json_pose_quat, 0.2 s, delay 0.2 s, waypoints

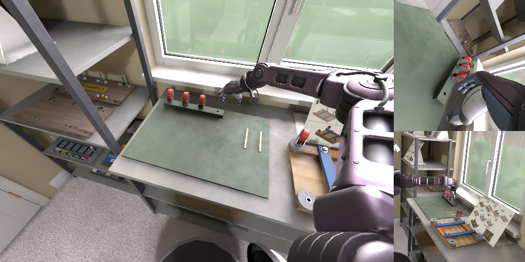R 614 -300 133, 24 -18 -95, 62 79 1, 50, tips 13 8 104, 18 70 105, 4 71 105, -10 71 102, -23 73 91. Base. Head -15 49. Camera 126 -23 563, 63 -17 -75, -26 -97 0
{"arm": {"position": [0.614, -0.300, 0.133], "rotation": [0.146, 0.323, 0.934, -0.043], "gripper": 0.050, "thumb": [0.013, 0.008, 0.104], "index": [0.018, 0.070, 0.105], "middle": [0.004, 0.071, 0.105], "ring": [-0.010, 0.071, 0.102], "little": [-0.023, 0.073, 0.091]}, "base": [0.000, 0.000, 0.000], "head": [-0.261, 0.854]}

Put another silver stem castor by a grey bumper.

{"arm": {"position": [0.664, -0.254, 0.129], "rotation": [0.178, 0.289, 0.939, -0.053]}, "head": [-0.259, 0.854]}
